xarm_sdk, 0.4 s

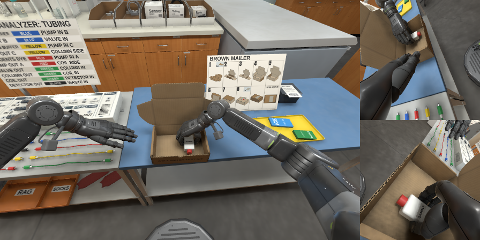R 461 -63 826, 0 0 -100, 0 100 0, 41, tips 15 18 124, 20 74 125, 4 74 125, -13 73 122, -28 72 109. L 393 253 923, -3 9 -100, -27 96 9, 30, tips 55 -104 74, 26 -144 97, 4 -153 102, -18 -145 97, -39 -121 88. Base. Head -3 46. Camera 87 -3 1397, 67 -4 -74, -5 -100 0
right.set_servo_cartesian([461.5, -63.5, 826.2, -179.9, 0.0, -179.7])
right.set_gripper_position(363)
right.move_thumb(15.3, 18.3, 124.4)
right.move_index(20.3, 74.4, 125.4)
right.move_middle(3.9, 74.1, 124.8)
right.move_ring(-12.8, 73.5, 121.9)
right.move_little(-27.7, 71.8, 109.3)
left.set_servo_cartesian([392.6, 253.3, 922.7, 174.8, -0.1, -164.3])
left.set_gripper_position(263)
left.move_thumb(55.2, -103.7, 74.0)
left.move_index(26.5, -143.7, 96.6)
left.move_middle(4.4, -153.2, 102.1)
left.move_ring(-18.1, -145.0, 97.4)
left.move_little(-39.4, -120.8, 88.1)
base.move(0.0, 0.0, 0.0)
head.move(-2.8, 45.9)

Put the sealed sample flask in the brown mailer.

right.set_servo_cartesian([461.1, -64.2, 823.7, -179.9, -0.1, -179.8])
right.set_gripper_position(230)
right.move_thumb(14.9, 36.0, 120.5)
right.move_index(21.0, 64.9, 123.3)
right.move_middle(4.1, 69.7, 123.7)
right.move_ring(-12.8, 70.8, 121.2)
right.move_little(-27.7, 70.7, 109.1)
left.set_servo_cartesian([392.5, 253.3, 922.7, 174.7, 0.0, -164.3])
left.set_gripper_position(258)
left.move_thumb(55.3, -104.1, 74.7)
left.move_index(26.5, -144.0, 96.4)
left.move_middle(4.0, -152.7, 102.4)
left.move_ring(-18.1, -145.3, 97.1)
left.move_little(-39.7, -121.2, 87.1)
head.move(-3.0, 45.8)
